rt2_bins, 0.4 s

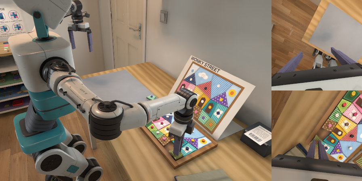R 367 -570 830, -1 0 -100, 94 34 -1, 13. L 332 280 1045, 0 0 -100, 50 -87 0, 128. Base. Camera -94 -908 1451, 50 69 -52, 81 -59 0

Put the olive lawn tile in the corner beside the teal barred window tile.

0 128 128 125 128 128 128 255 128 128 128 128 128 128 0 128 128 128
